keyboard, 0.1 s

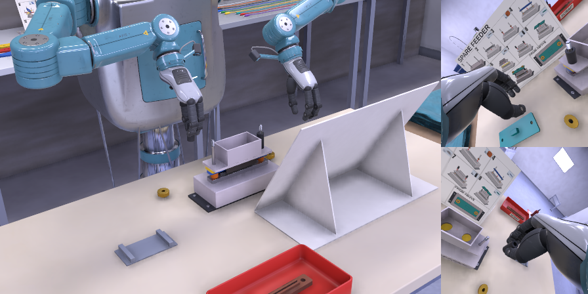R -83 516 1145, 0 100 0, 44 0 -90, 9, tips 15 33 124, 24 57 125, 6 58 125. L 192 571 1347, 0 100 1, -61 0 79, 30, tips 15 -24 124, 24 -70 125, 6 -69 125. Base. Camera 713, -1 44 90, 100 3 0

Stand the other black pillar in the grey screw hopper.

R> d12 f3 w6 x9 L> d15 f10 w14 x1
